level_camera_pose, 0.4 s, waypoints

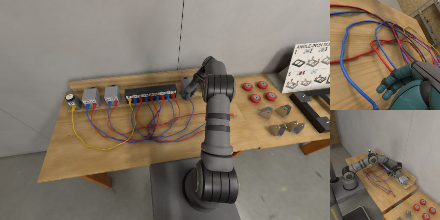R 135 639 542, -2 99 12, -85 5 -52, 24, tips 12 21 104, 20 58 105, 5 57 105. Base. Head -9 55. Camera 1553, 0 82 57, 100 0 0
R534660385498599512415505448024t500500500i500500500m500500500 B500500500 E500500

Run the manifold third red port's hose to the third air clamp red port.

R542652381501599511404504474023t500501500i500499500
